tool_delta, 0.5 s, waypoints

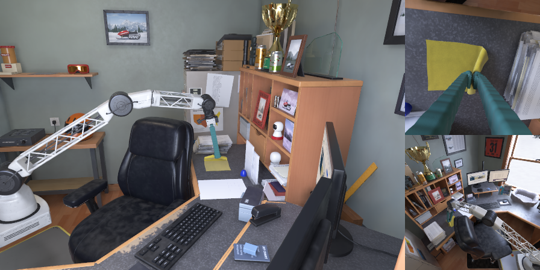R 111 704 1686, 20 95 25, -9 -23 97, 1. Camera 771, 0 32 95, 100 -1 0

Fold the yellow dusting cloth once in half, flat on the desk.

R495432487471501506499
